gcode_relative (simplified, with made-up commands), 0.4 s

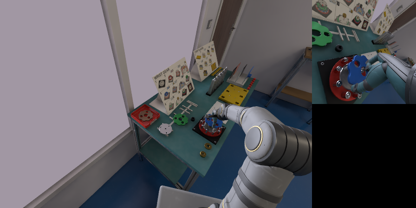R 557 -65 892, -4 -3 -100, 100 -8 -4, 58, tips 12 1 104, 18 35 54, 2 109 101. Base. Camera 21 175 1481, 72 15 -68, 20 -98 0

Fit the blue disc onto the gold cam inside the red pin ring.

G91 G1 X-1.8 Y3.2 Z-6.9 A-2.1 B0.2 C0.0 S43.3
